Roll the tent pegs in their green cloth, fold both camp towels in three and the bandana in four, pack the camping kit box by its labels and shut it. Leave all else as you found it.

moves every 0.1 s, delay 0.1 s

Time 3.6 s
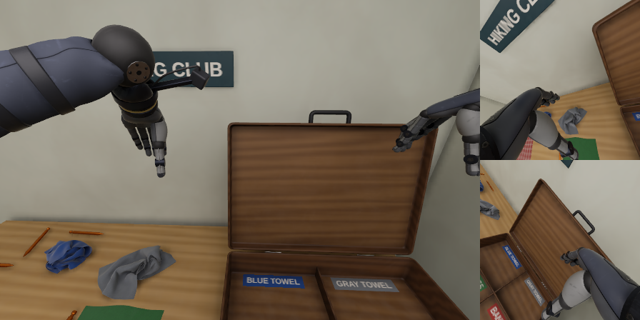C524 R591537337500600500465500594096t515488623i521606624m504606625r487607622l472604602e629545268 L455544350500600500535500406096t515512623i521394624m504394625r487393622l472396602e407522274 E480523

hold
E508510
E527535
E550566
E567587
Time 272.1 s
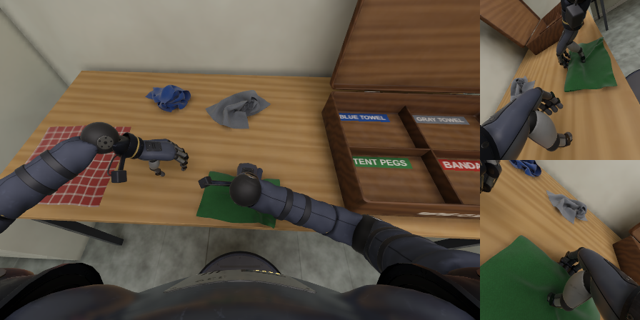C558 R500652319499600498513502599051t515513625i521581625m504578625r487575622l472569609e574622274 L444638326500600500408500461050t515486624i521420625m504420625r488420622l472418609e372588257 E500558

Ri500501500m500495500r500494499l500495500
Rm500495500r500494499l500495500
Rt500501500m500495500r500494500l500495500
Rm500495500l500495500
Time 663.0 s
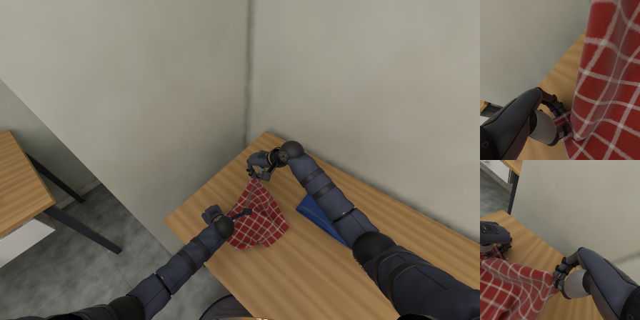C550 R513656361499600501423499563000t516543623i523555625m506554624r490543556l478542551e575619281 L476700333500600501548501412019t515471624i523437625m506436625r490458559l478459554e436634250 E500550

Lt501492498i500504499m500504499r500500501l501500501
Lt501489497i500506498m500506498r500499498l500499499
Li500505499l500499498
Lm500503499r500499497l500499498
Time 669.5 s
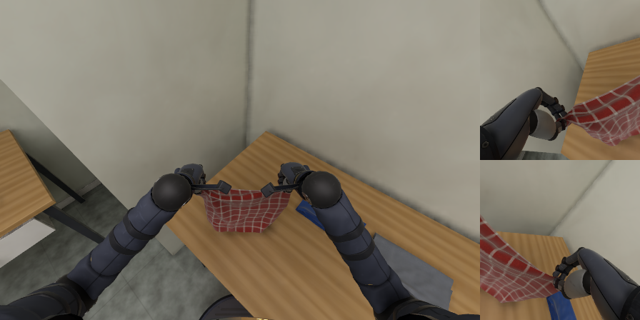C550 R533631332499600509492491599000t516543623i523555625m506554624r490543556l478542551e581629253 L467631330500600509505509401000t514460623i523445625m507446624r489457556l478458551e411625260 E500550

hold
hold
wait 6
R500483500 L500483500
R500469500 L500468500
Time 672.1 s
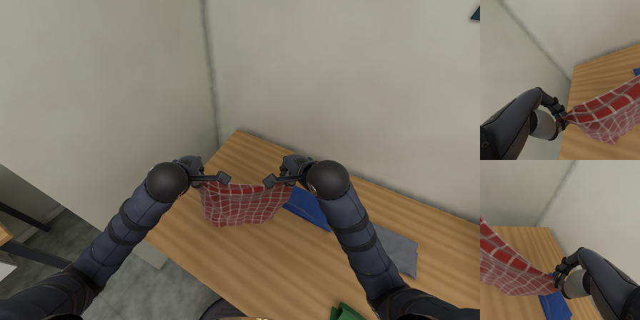C550 R533623331499600509492491599000t516543623i523555625m506554624r490543556l478542551e579628259 L467623330499600509504509400000t514460623i523445625m507446624r489457556l478458551e413623266 E500550

R501500499 B500500436
L501500500 B500500432
B500500428
R501499500 B500500424
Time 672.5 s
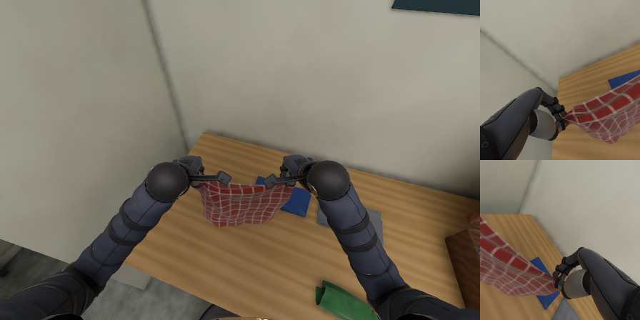C550 R533623331499600509492491599000t516543623i523555625m506554624r490543556l478542551e579628259 L468623331499600509504509400000t514460623i523445625m507446624r489457556l478458551e413624266 E500550

B500500422
B500500420
B500500418
B500500416
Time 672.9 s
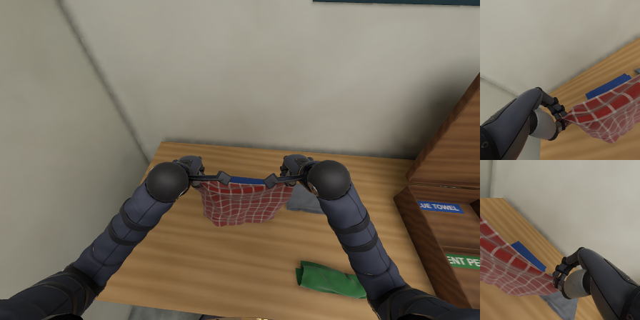C550 R533622331499600509492491599000t516543623i523555625m506554624r490543556l478542551e579628259 L467623331499600509504509400000t514460623i523445625m507446624r489457556l478458551e413624266 E500550

B500500416
B500500416
B500500417
B500500419
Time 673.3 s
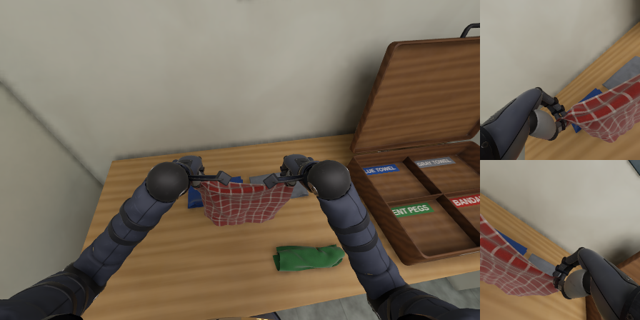C550 R533622331499600509492491599000t516543623i523555625m506554624r490543556l478542551e579628259 L467623331499600509504509400000t514460623i523445625m507446624r489457556l478458551e413624266 E500550

B500500421
B500500423
B500500426
B500500430
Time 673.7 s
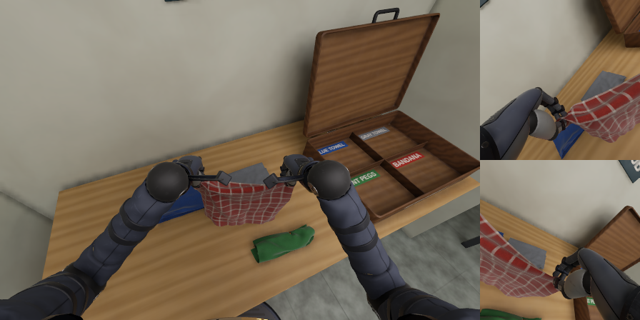C550 R533622331499600509492491599000t516543623i523555625m506554624r490543556l478542551e579628259 L467623331499600509504509400000t514460623i523445625m507446624r489457556l478458551e413624266 E500550

B500500434
B500500439
R499500500 B500500444
B500500449
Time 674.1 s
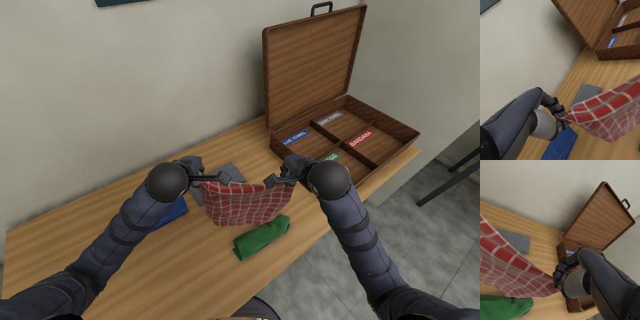C550 R533623331499600509492491599000t516543623i523555625m506554624r490543556l478542551e579628259 L467623331499600509504509400000t514460623i523445625m507446624r489457556l478458551e413624266 E500550

B500500455
B500500461
B500500468
R499500500 L499499499 B500500474
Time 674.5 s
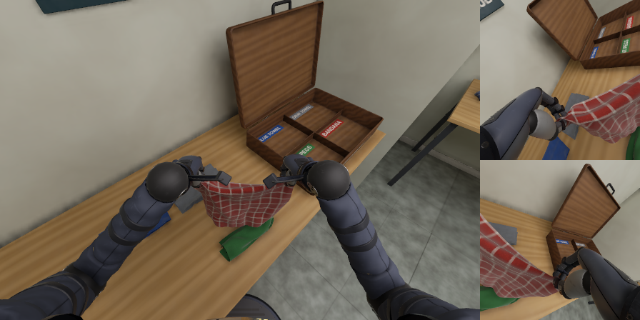C550 R533623331499600509492491599000t516543623i523555625m506554624r490543556l478542551e579628259 L467623331499600509504509400000t514460623i523445625m507446624r489457556l478458551e413624266 E500550

B500500481
L499500500 B500500488
R499500500 L499500500
B495500499
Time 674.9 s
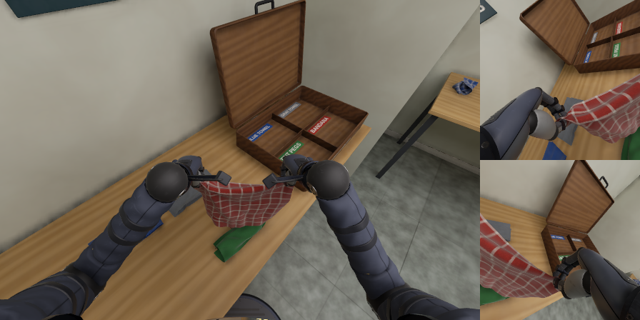C550 R533623332499600509492491599000t516543623i523555625m506554624r490543556l478542551e579628259 L467623330499600509504509400000t514460623i523445625m507446624r489457556l478458551e413623266 E500550

L499500500 B485500500
B473500501
R500497494 B462500501
B453500500
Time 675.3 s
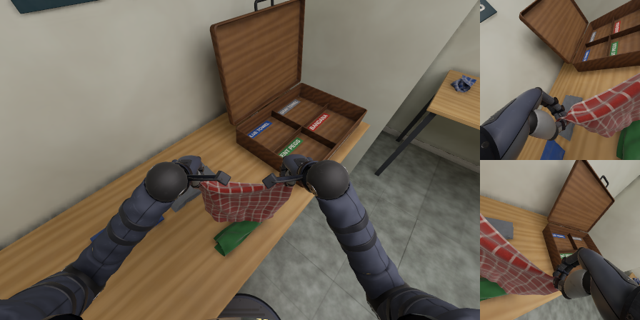C550 R533623331499600508492492599000t516543623i523555625m506554624r490543556l478542551e579628258 L467623330499600508504508400000t514460623i523445625m507446624r489457556l478458551e413623265 E500550

B446500500
B440500500
B436500500
B435500500
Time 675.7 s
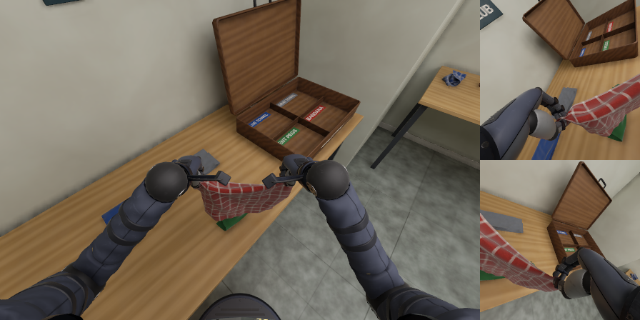C550 R533623331499600509492491599000t516543623i523555625m506554624r490543556l478542551e579628259 L467623330499600509504509400000t514460623i523445625m507446624r489457556l478458551e413623266 E500550

B436500500
B438500500
B443500500
B450500500
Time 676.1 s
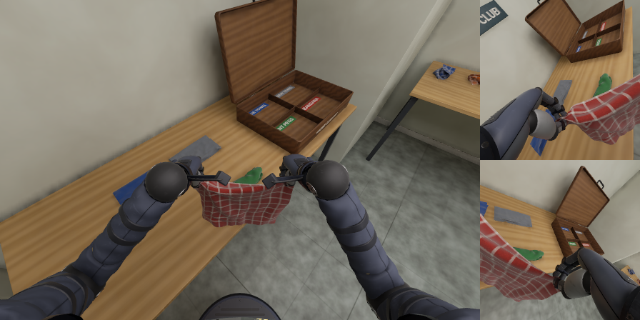C550 R533622332499600509492491599000t516543623i523555625m506554624r490543556l478542551e579628260 L467622331499600509504509400000t514460623i523445625m507446624r489457556l478458551e413624267 E500550

B459500500
B469500500
B480500500
B491500500
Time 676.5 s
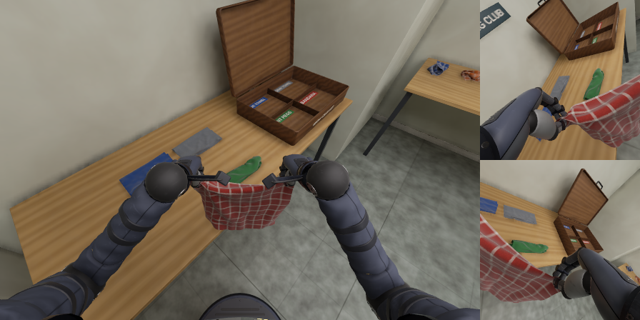C550 R533622332499600509492491599000t516543623i523555625m506554624r490543556l478542551e579628261 L467622331499600509504509401000t514460623i523445625m507446624r489457556l478458551e413624267 E500550

R500502504499500500500 B498500505
B501500515
B501500527
R498499499 B500500538
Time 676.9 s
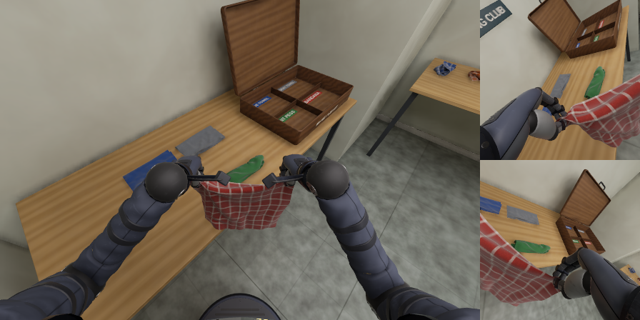C550 R532623331499600508492492599000t516543623i523555625m506554624r490543556l478542551e578628259 L467623330499600509504509400000t514460623i523445625m507446624r489457556l478458551e413623265 E500550

L498499497500499499500 B500500548
B500500557
R499500500 L499500500500500500500 B500500564
B500500569
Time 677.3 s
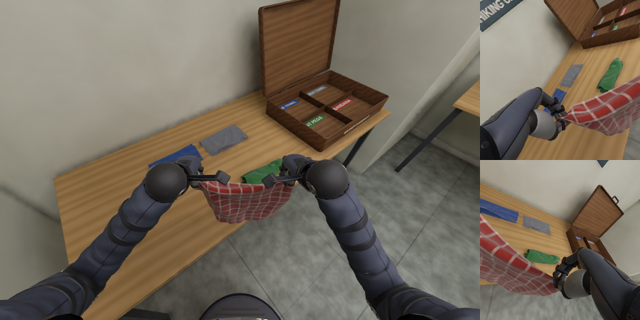C550 R532623332499600509492491599000t516543623i523555625m506554624r490543556l478542551e579628260 L467623330500600509505509400000t514460623i523445625m507446624r489457556l478458551e413624266 E500550

B500500574
L499500499 B500500577
R499499499 B500500578
B500500577
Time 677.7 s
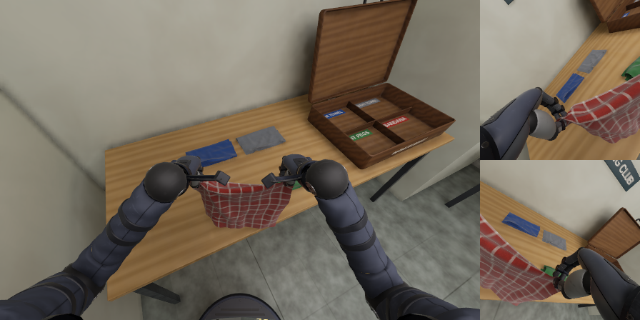C550 R532623332499600509492491599000t516543623i523555625m506554624r490543556l478542551e579628260 L467623330500600509505509400000t514460623i523445625m507446624r489457556l478458551e413624266 E500550

B500500574
B500500570
B500500564
B500500557
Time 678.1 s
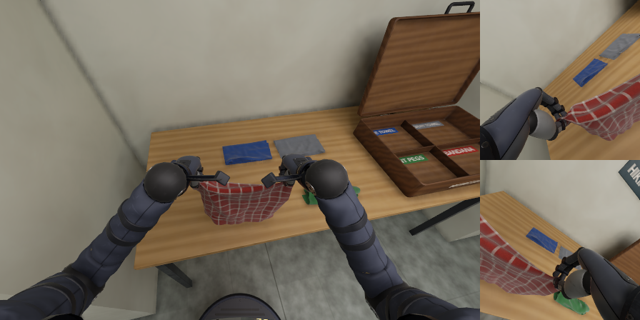C550 R532623332499600508492492599000t516543623i523555625m506554624r490543556l478542551e579628260 L467623330500600509505509400000t514460623i523445625m507446624r489457556l478458551e413624266 E500550

B500500548
L501500500 B500500538
B500500527
R502500500 L502499500 B500500516
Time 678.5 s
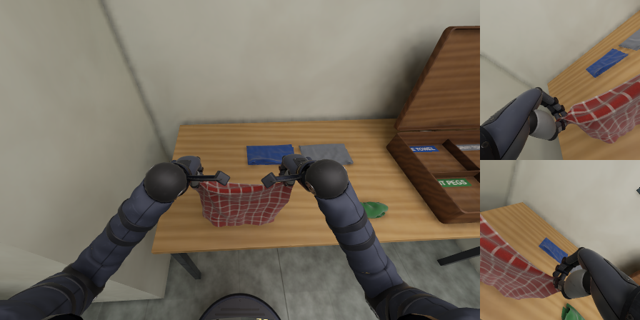C550 R532623332499600508492491599000t516543623i523555625m506554624r490543556l478542551e579628260 L467623330500600509505509400000t514460623i523445625m507446624r489457556l478458551e413624266 E500550

R503500499 L502499500
R502500499
hold
hold
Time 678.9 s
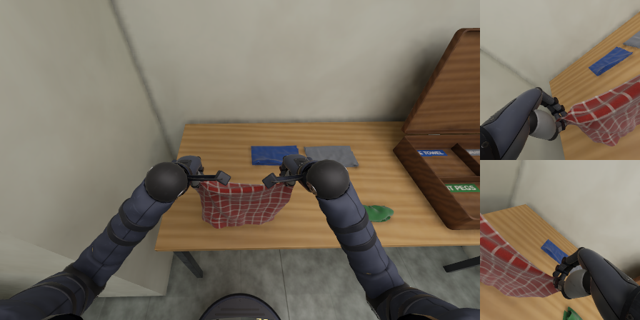C550 R533623331499600509492491599000t516543623i523555625m506554624r490543556l478542551e579628260 L467623330500600509505509400000t514460623i523446625m507446624r489457556l478458551e413624266 E500550

hold
hold
R491501499 L491501499
R482502497 L482502497
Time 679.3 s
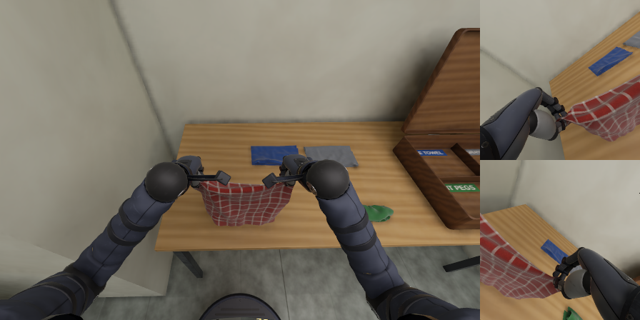C550 R531623331499600509492491599000t516543623i523555625m506554624r490543556l478542551e578628260 L465623330499600509505509400000t514460623i523445625m507446624r489457556l478458551e412623265 E500550

R477503496 L477503496
R477503497 L476503497
R478503497 L477503497
R479503497 L479503498
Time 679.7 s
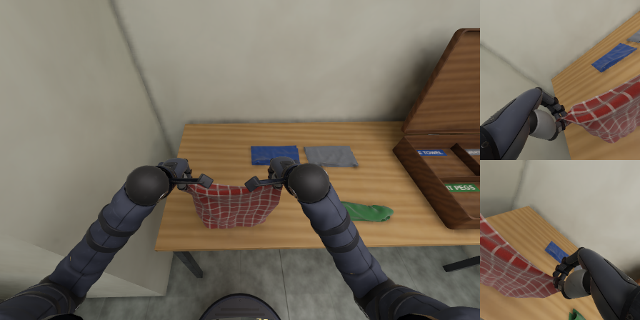C550 R522624330499600508492492599000t516543623i523555625m506554624r490543556l478542551e572629261 L456624329500600509505509400000t514460623i523445625m507446624r489457556l478458551e404622258 E500550

R480503497e493498509 L479503498
R479503497500500499500e499496513 L478504497
R480507497e496498507 L479507496
R481509496 L481509496
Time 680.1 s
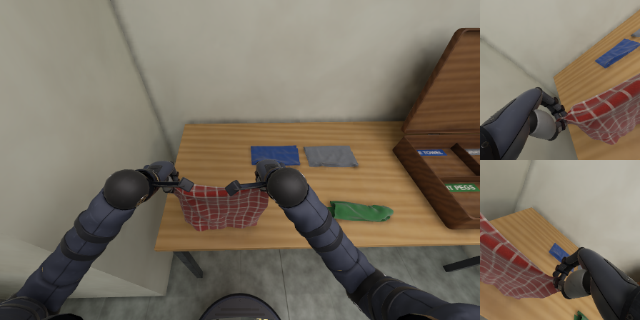C550 R512626329500600509492491599000t516543623i523555625m506554624r490543556l478542551e568629265 L446626328500600508505508400000t514460623i523445625m507446624r489457556l478458551e395619251 E500550

R482511495 L482510496
R483511496 L482511496
R482512496 L483512496
R483512497501500501500 L483512497
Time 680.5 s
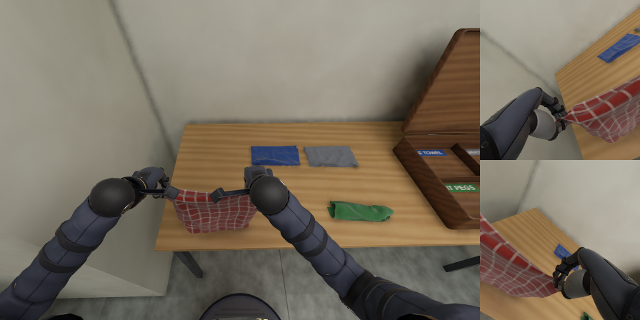C550 R504631327500600508492492599000t516543623i523555625m506554624r490543556l478542551e564630263 L439631326500600509505509400000t514460623i523445625m507446624r489457556l478458551e389616242 E500550

R489514504502500501500 L488514503502500500500
R495516510503500500500 L495516510503500500500
R499517513503500500500 L498517514503500500500
R499517515503499500500e507499501 L499517515503500500500
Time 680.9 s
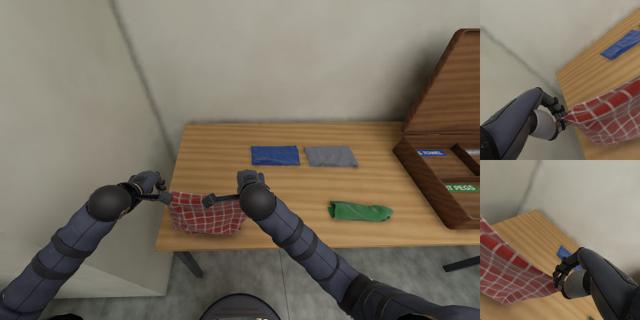C550 R501638330500599512492488599000t516543623i523555625m506554624r490543556l478542551e564631262 L435638330500599512505512401000t514460623i523445625m507446624r489457556l478458551e389615238 E500550

R499516516503500500500e510496508 L499516516503500500500
R500515517e512494513 L500515517503500500500
R500515519502500501500e509495511 L500514518
R500515519502500501500 L500515519502500500500
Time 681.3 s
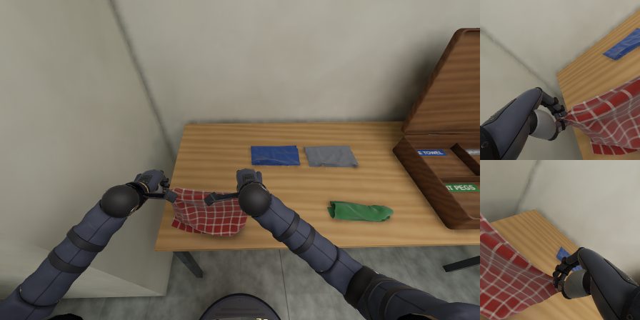C550 R501645338500599515492485598000t516543623i523555625m506554624r490543556l478542551e568629266 L435645337500599515505515401000t514460623i523445625m507446624r489457556l478458551e392618240 E500550

R501515518502500500500 L500515519502500500500
R500514518 L500515518
R500514519502500500500 L500514519502500500500
R500515520 L500515519
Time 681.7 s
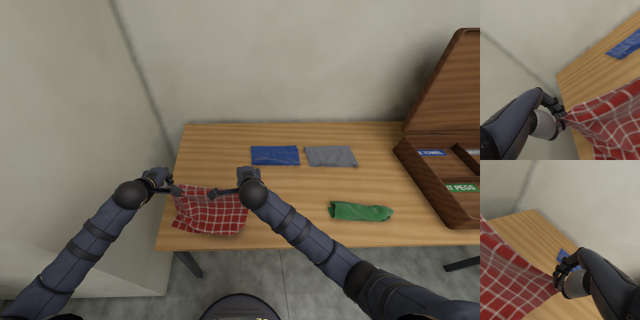C550 R501651346500598517492483598000t516543623i523555625m506554624r490543556l478542551e567628268 L434651346500598517505517402000t514460623i523446625m507446624r489457556l478458551e396620244 E500550

R500516520 L500516520
R500515520501500501500 L499516520501500500500
R500515520 L500515520
R500515520501500500500 L500515520502499500500
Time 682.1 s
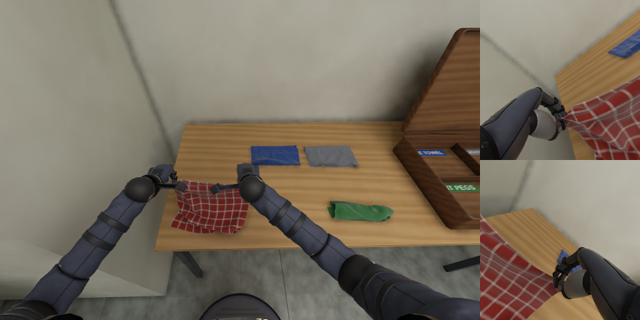C550 R500658355499598518492482598000t516543623i523555625m506554624r490543556l478542551e565627271 L434659354500598518504518402000t514460623i523445625m507446624r489457556l478458551e400622249 E500550

R500516520502500500500 L500515520
R500516520 L500515520501500500500
R500515520 L500515520
R500514518501500500500e495494511 L500515518501500500500
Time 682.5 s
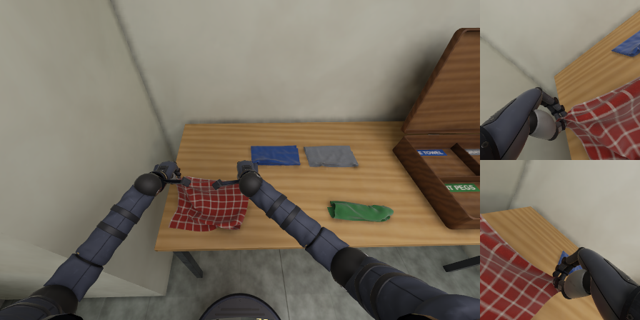C550 R500665364500598520492480598000t516543623i523555625m506554624r490543556l478542551e561625275 L434665364500598520505520402000t514460623i523446625m507446624r489457556l478458551e404623256 E500550

R500509511 L500509511
L500502503501500500500
hold
hold
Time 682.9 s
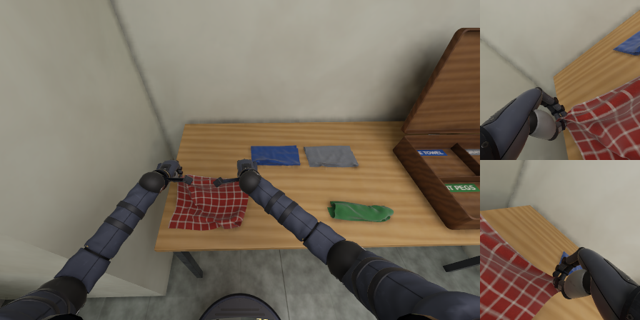C550 R500668367500598521492480598000t516543623i523555625m506554624r490543556l478542551e561624277 L434668366500598521505521402000t514460623i523446625m507446624r489457556l478458551e406623257 E500550

hold
hold
R500501501
L500500500
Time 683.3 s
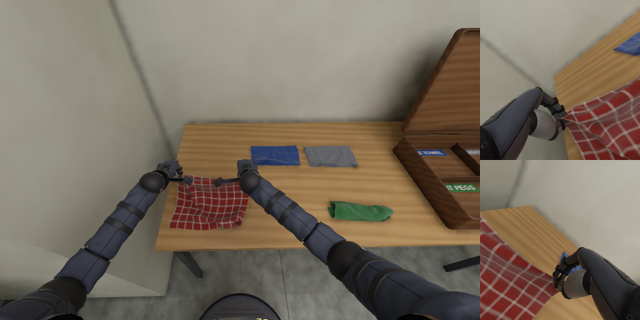C550 R500668367500598521492479598000t516543623i523555625m506554624r490543556l478542551e561624276 L434668366500598521505521402000t514460623i523445625m507446624r489457556l478458551e406623257 E500550

hold
hold
B504500500
B514500500
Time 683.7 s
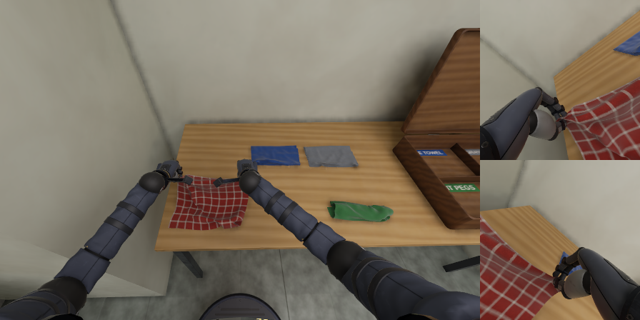C550 R500668368500598521492479597000t516543623i523555625m506554624r490543556l478542551e561624277 L434668367500598521505521402000t514460623i523446625m507446624r489457556l478458551e406624258 E500550

B528500500
B542500500
B552500500
B557500500
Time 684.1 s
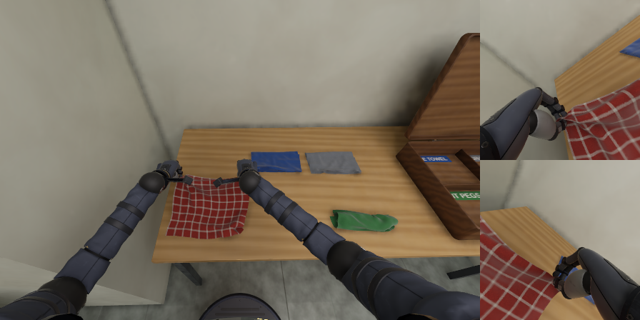C550 R500668368500598521492479597000t516543623i523555625m506554624r490543556l478542551e561624277 L434668367500598521505521402000t514460623i523446625m507446624r489457556l478458551e406624258 E500550

B557500500
B553500500
B544500500
B532500500
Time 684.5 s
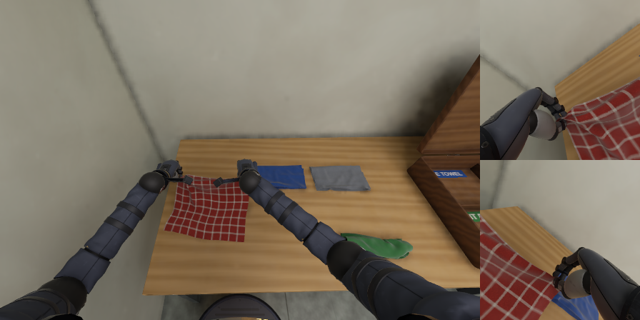C550 R500668367500598520492480598000t516543623i523555625m506554624r490543556l478542551e561624276 L434668366500598520505520402000t514460623i523445625m507446624r489457556l478458551e406623256 E500550

B518500500
hold
hold
hold
